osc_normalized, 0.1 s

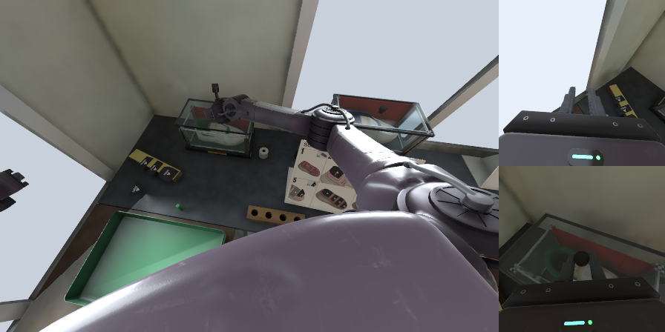R 766 -105 1067, 77 0 -64, 0 -100 0, 27. L 524 474 1224, 77 28 -58, 34 -94 0, 24. Base. Camera 121 -23 1626, 49 -19 -85, -35 -94 0

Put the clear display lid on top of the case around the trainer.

[0.000, -0.001, -0.028, 0.000, 0.000, 0.000, 1.00, 0.000, 0.000, 0.000, 0.000, 0.000, 0.000, 0.56, 0.000, 0.000, 0.000]
